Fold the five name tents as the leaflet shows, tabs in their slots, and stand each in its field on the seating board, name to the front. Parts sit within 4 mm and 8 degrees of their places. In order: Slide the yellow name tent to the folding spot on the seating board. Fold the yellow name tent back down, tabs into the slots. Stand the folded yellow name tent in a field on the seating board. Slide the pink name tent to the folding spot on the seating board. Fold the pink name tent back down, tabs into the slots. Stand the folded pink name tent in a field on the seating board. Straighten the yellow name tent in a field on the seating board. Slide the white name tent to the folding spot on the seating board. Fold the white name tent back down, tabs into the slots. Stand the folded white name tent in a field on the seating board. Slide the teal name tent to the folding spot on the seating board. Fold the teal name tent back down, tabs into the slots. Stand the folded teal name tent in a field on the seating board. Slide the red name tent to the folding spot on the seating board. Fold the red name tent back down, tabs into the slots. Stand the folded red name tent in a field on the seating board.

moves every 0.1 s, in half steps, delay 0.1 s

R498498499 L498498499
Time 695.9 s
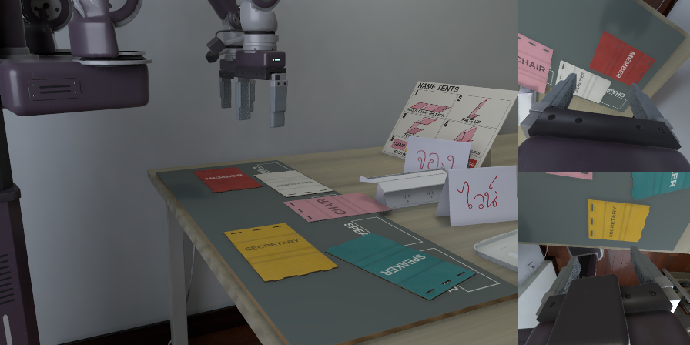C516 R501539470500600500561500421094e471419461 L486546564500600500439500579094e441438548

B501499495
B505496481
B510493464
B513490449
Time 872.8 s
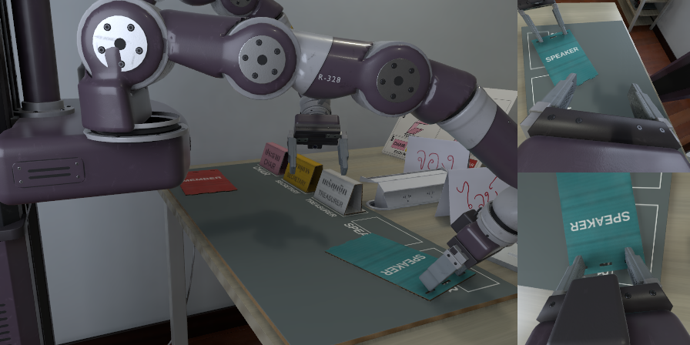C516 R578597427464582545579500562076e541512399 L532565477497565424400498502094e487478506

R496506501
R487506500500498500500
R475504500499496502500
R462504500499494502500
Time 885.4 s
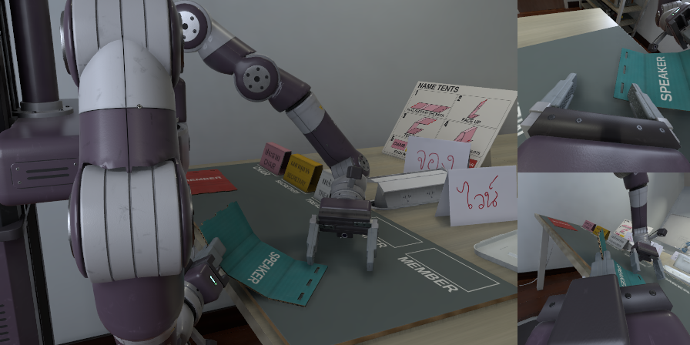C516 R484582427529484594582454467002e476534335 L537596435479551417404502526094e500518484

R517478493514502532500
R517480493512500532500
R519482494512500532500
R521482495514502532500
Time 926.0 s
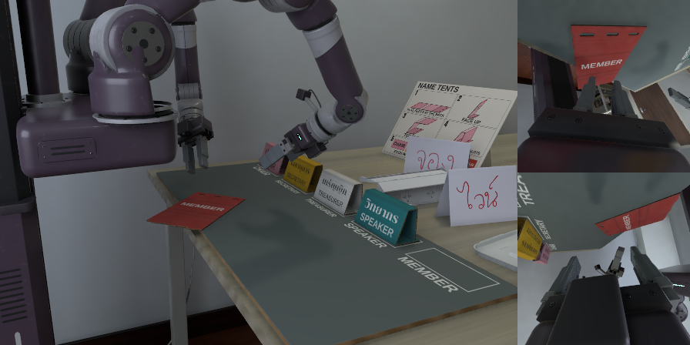C516 R510569515437561547439498421094e512478465 L460578532521573435583451472030e442468560

R479512531504494501500 L467476493493492466500
R477512530503494503500 L467478491495490466500
R476512532505494504500 L470484488495490466500
R476512532505494504500 L476492477495492466500
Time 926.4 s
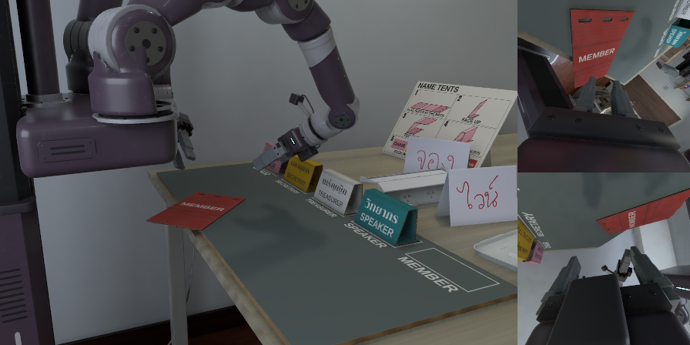C516 R505572522433558546443499418094e511483470 L454574530544562435569430480030e426469564

R480512533506496502500 L479498469495492466500
R480512533506496502500 L481502464493492466500
R479512531505494504500 L481502462495492466500
R478510533503494503500 L479504463495492466500
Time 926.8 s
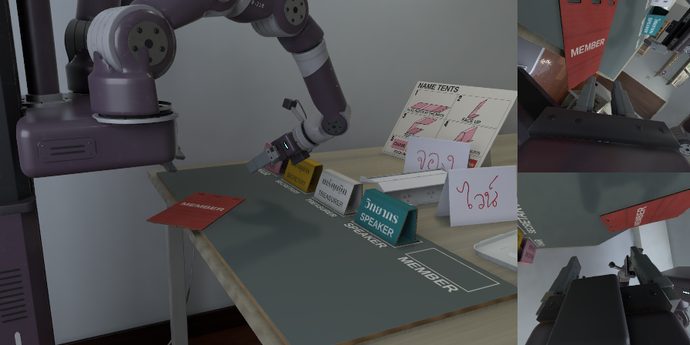C516 R501575530430555545447501415094e509489475 L449574524562545436550414488030e413480568

R477510535504496501500 L476506464495490466500
R476512534506496502500 L476506464495490466500
R476516532505496504500 L477504462495492466500
R481522525 L478502461494492468500
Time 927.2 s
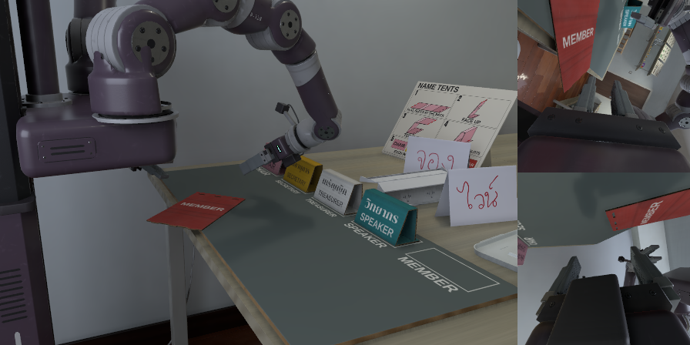C516 R497577536427553543450502414094e507494479 L445575518575527439530405494030e400491568

R483528518502498501500 L479502463494492468500
R486528510 L480504466495494471500
R488526504e496512505 L481504470497496478500e451550464
R489520501 L484502478498498482500
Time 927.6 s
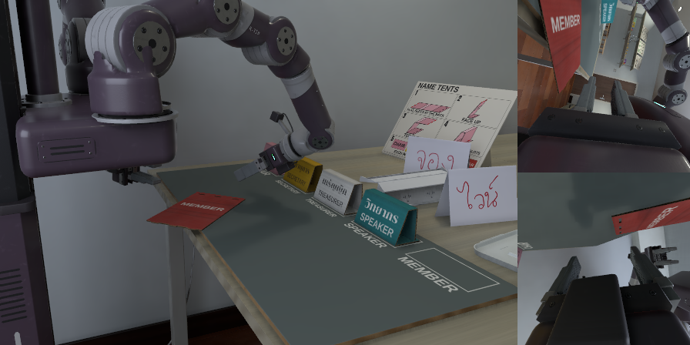C516 R493584540426552543451502413094e506502483 L441576510583505444505400499030e380508560

R494514500 L489500483498500489500
R497506501 L493500489499502496500
hold
L499500497500500500500
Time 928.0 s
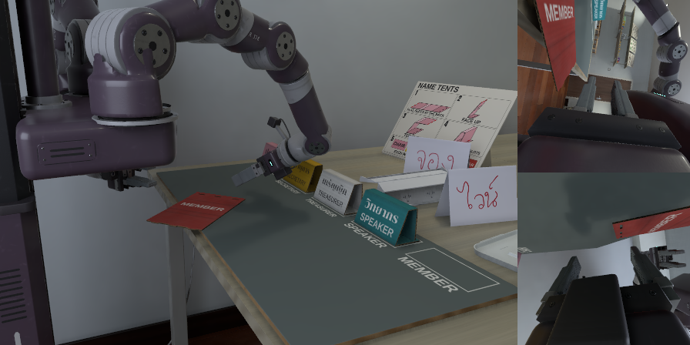C516 R492586541426552543451502413094e505503483 L439576508583500445500400500030e377512558

hold
L499498497
L499500497
R499504497 L498506499
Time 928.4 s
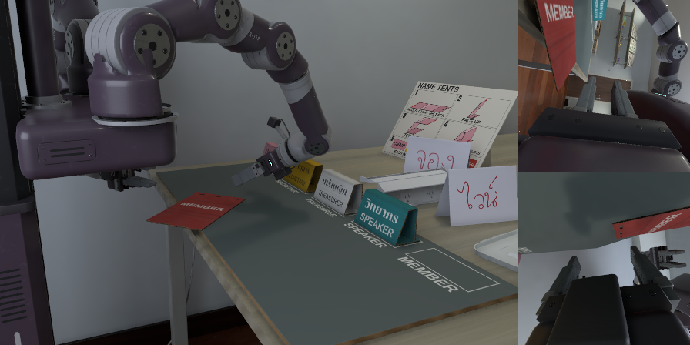C516 R492586541426552543451502413094e505503483 L439576508583500445500400500030e377512557

R499510496 L498514499
R499518496 L500524500
R501522496 L500532500
R501526496 L497544501
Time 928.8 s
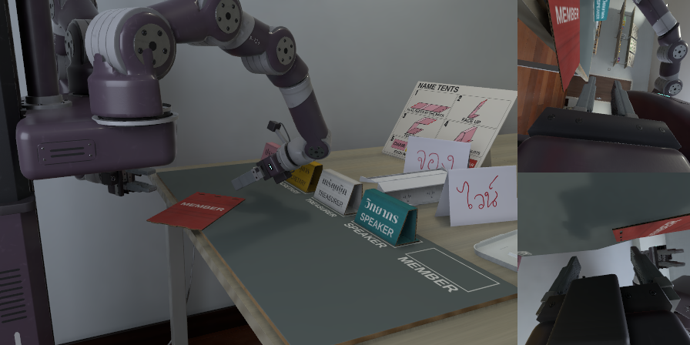C516 R492590540426552543451502413094e505507483 L439581508583499445499400500030e377517557

R499526496 L497552501
R499522496500502500500 L500556500
R499514496 L503556497
R501508498 L510550491
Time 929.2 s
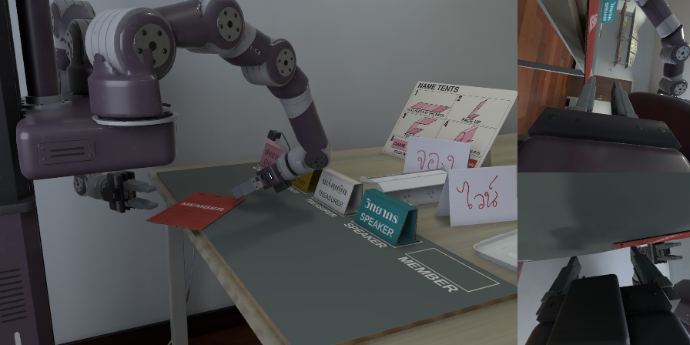C516 R492595540426552543450502413094e506511483 L439593509583499445499400501030e379528556

R498506499 L518540485501502503488
R498504499 L523524483
R498502499 L526510479
R499502497 L524500481
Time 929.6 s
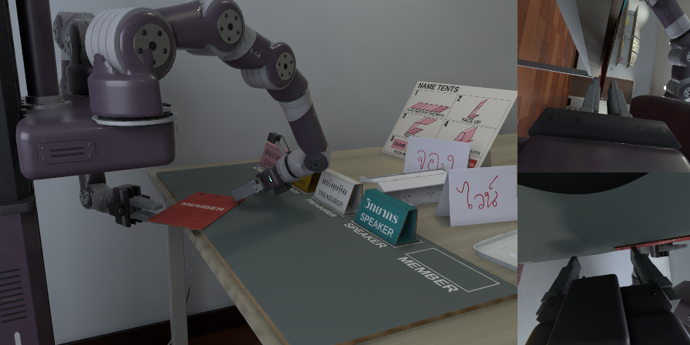C516 R492596540426552543450502413094e505512483 L444599505583500444500400500018e384535556

R499504497 L517498487
L509498493
hold
hold
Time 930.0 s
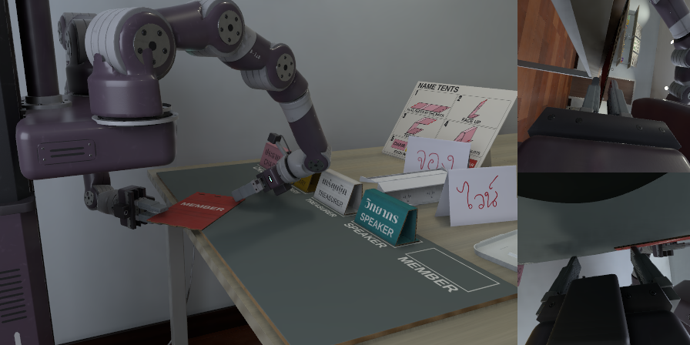C516 R492596540426552543450501413094e505513483 L446599504583500444500400500018e386535556

hold
L501500496500500500491
L501502496500500500482
L501500496
hold
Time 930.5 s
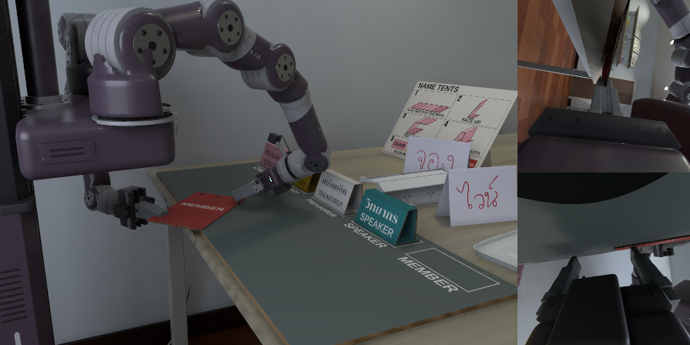C516 R492596540426552543450501413094e505513483 L446599503583500444500400500002e386535556

hold
L501496498496500501500
L501492498490500503500
L501488498485500506500
L501486498480500508500
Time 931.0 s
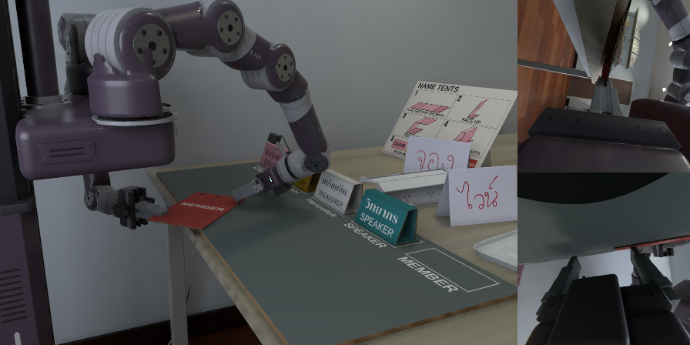C516 R492596540426552543450501413094e505513483 L446599503583499444501400503002e386535556

L500484500475500510500
L498482499471500511500
L500480500468500512500
L502480501468500512500
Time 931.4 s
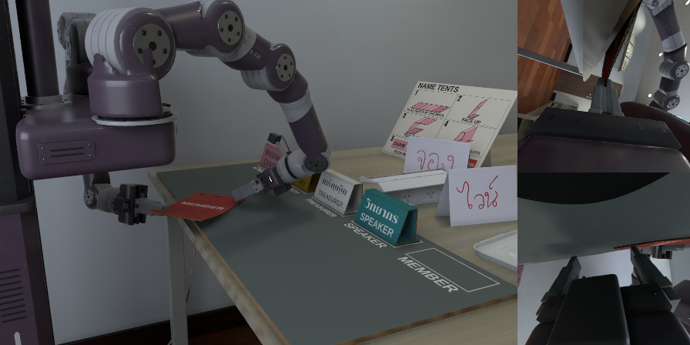C516 R492596540426552543450501413094e505513483 L446596504583496445509403521002e385534557

L503478503468500512500
L502478505468500512500
L504480506468500512500
L504480506468500514500
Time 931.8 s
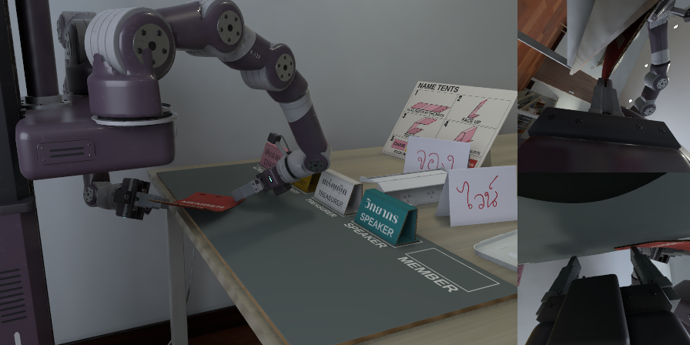C516 R492596540426552543450501413094e505513483 L447591505584491446519413545002e385533558

L504480506468500514500
L506482506468500512500
L506484508468500512500
L506482508468500514500
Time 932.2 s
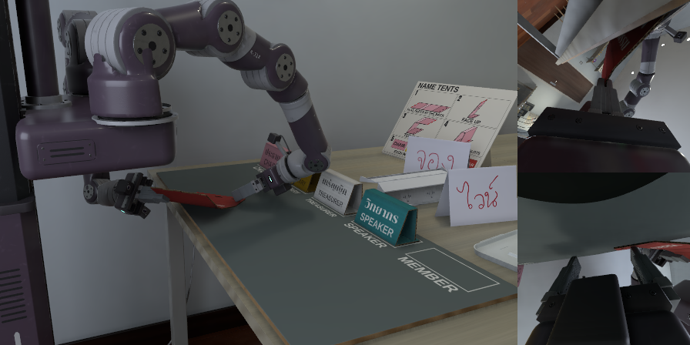C516 R492596540426552543450501413094e505513483 L448587506585487449526426562002e385532559

L506482508468500512500
L505484510468500512500
L508480513468500514500
L510478514468500514500
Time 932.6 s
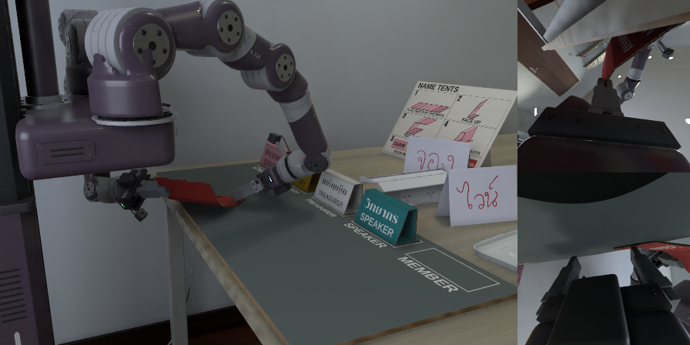C516 R492596540426552543450501413094e505513483 L449584509586484452534449579002e385530562

L509478516468500512500
L509478518468500512500
L509480518468500512500
L509480518468498512500
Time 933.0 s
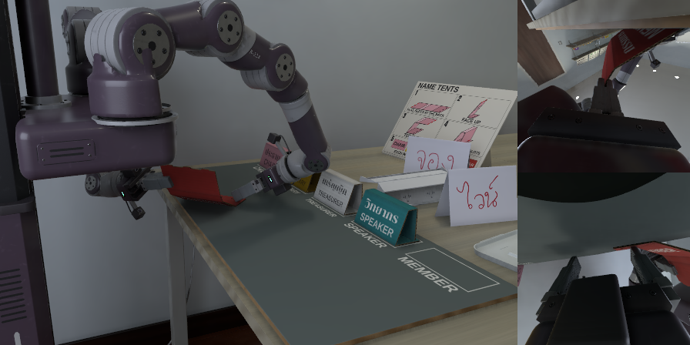C516 R492596540426552543450501413094e505513483 L450579513588482456538472588002e387527564

L508482520468498514500
L510482520468500514500
L511482523468500514500
L511484523468498512500
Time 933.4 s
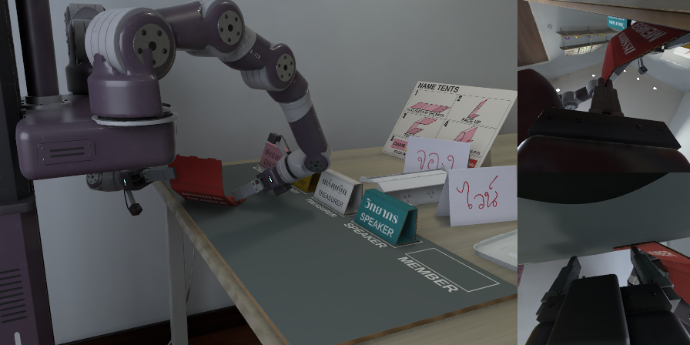C516 R492596540426552543450501413094e505513483 L453575517590481461539498592002e389524568

L511486523468498512500
L512486525468500512500
L512488525468500514500
L514492526468500514500
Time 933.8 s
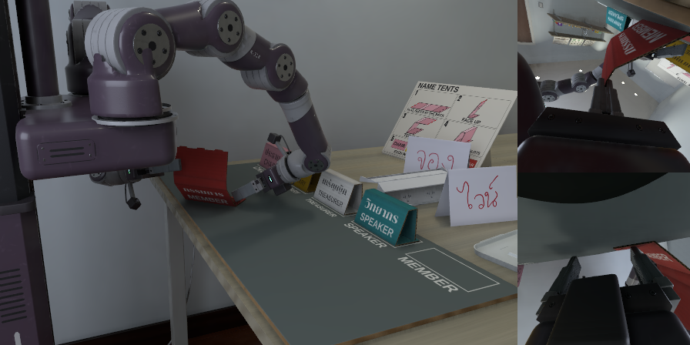C516 R492596540426552543450501413094e505513483 L455572523592481465538523589002e392521571

L514492528468500512500
L512494527468500512500
L512496527468498514500
L512498527468498514500
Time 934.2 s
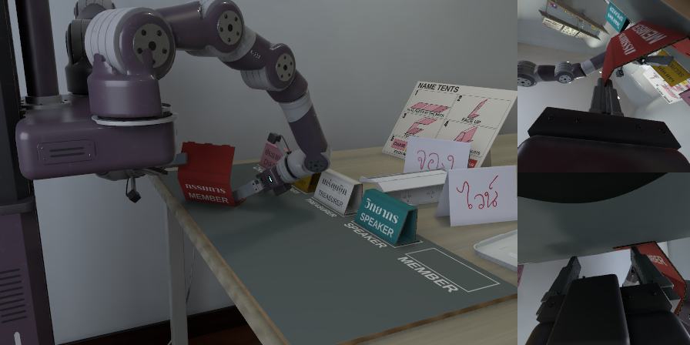C516 R492596540426552543450501413094e505513483 L457571529594483469535545582002e396519573

L511500529468500512500
L510504531468500512500
L509506530470500513500
L507508528470500513500
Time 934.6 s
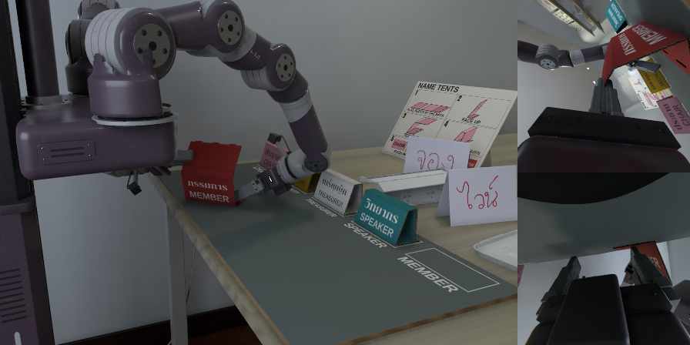C516 R492596540426552543450501413094e505513483 L460571535595485473530566569002e400517576

L509508529469500515500
L508508526470500513500
L505506516482500509500
hold
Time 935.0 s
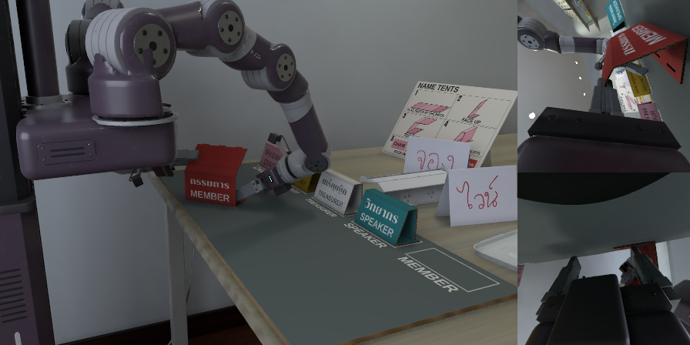C516 R492596540426552543450501413094e505513483 L463573541596489476522583552002e403515578

hold
L497500497500500500500
hold
hold
L503506510488500504500
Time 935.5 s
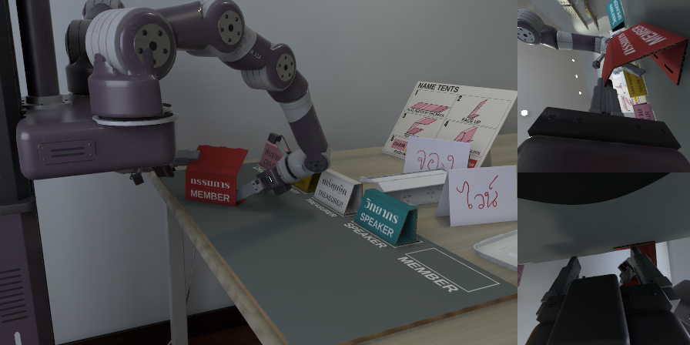C516 R492596540426552543450501413094e505513483 L463573542597490476521585549002e403515579

L507512522475500510500
L510514527470500513500
L509514524468500514500
L505514516468500514500
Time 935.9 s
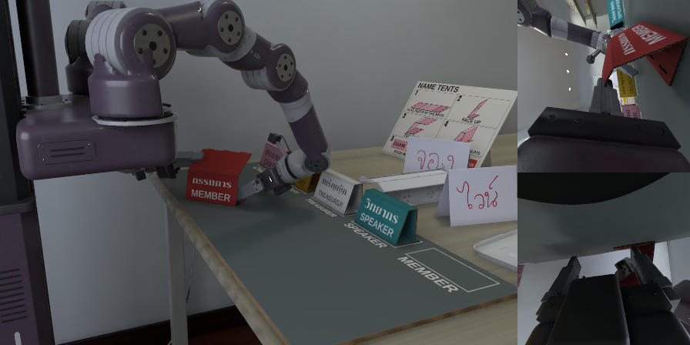C516 R492596540426552543450501413094e505513483 L465576547597493478513594530002e407515580

L501514509468500514500
L499514502468500514500
L499514497468500512500
L501514498468500512500
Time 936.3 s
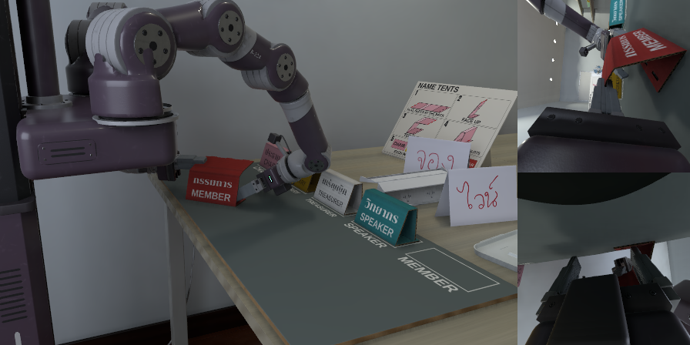C516 R492596540426552543450501413094e505513483 L466579549598497479505599510002e407515581

L500514500469500515500
L501512498468500514500
L499512497468500514500
L498510495468500512500
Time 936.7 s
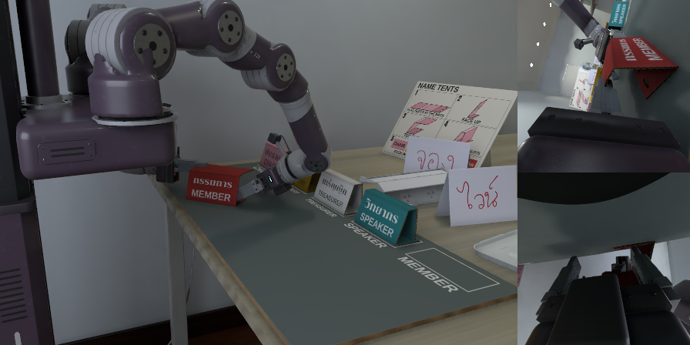C516 R492596540426552543450501413094e505513483 L466583549598503479493598483002e407516582

L497508497470500513500
L499506497468500512500
L498504495468500514500
L498504495468500514500
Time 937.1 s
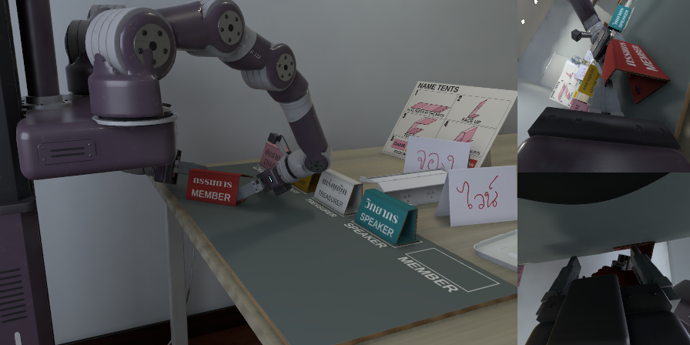C516 R492596540426552543450501413094e505513483 L466584549597507478485592464002e407515582

L498504495468500512500
L496502494468500512500
L496502492468500512500
L496502494468500512500
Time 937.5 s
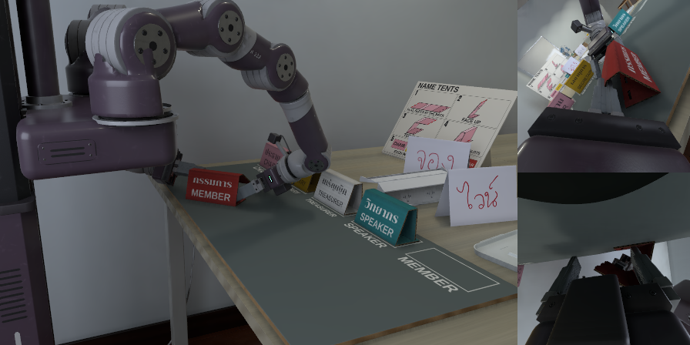C516 R492596540426552543450501413094e505513483 L465586548596512476476579444002e407514583

L496502494468500512500
L498502493471500511500
L498500493471498511500
L498500493471498511500
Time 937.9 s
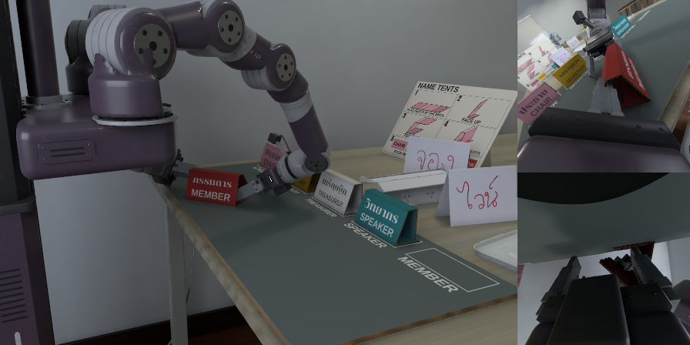C516 R492596540426552543450501413094e505513483 L465587546595515473469562428002e408513584

L498500493469500510500
L499498491469500510500
L499498491468500512500
L499498491471500511500
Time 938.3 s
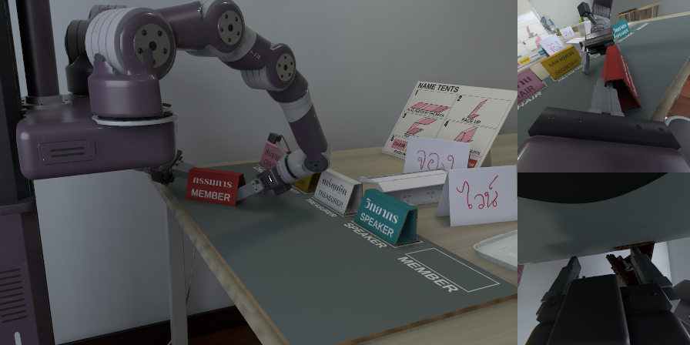C516 R492596540426552543450501413094e505513483 L464587545593518469464542416002e408512585

L497498490469500510500
L497498490469498510500
L499496491468498512500
L498496493471500509500
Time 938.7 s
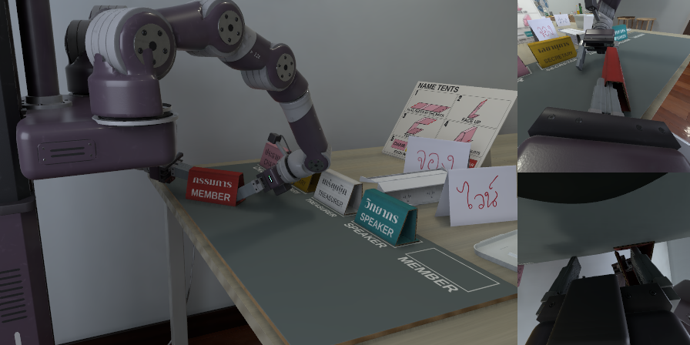C516 R492596540426552543450501413094e505513483 L464587544592520465462519410002e409511586

L498496493477500507500
L498496495482500504500
L498496495486500504500
hold
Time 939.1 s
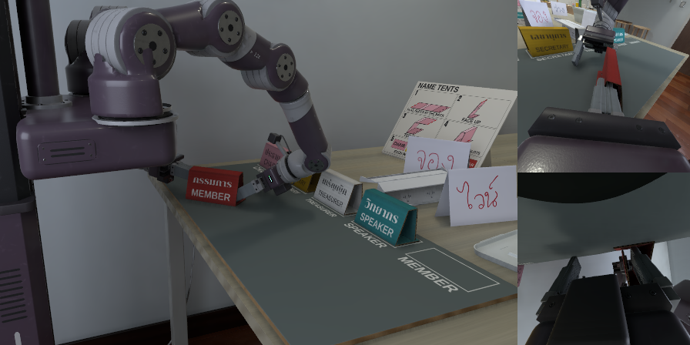C516 R492596540426552543450501413094e505513483 L463587543590520462460502408002e410510586

hold
hold
L501500498
hold
L501500498
